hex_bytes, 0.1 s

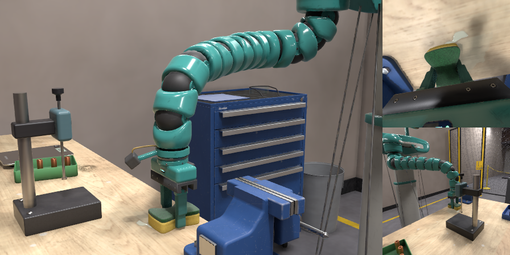R -40 355 808, 0 100 0, -55 0 84, 44. Camera 371, 0 20 98, 100 1 0

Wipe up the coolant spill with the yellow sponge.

7FF7BF8018008008009ED
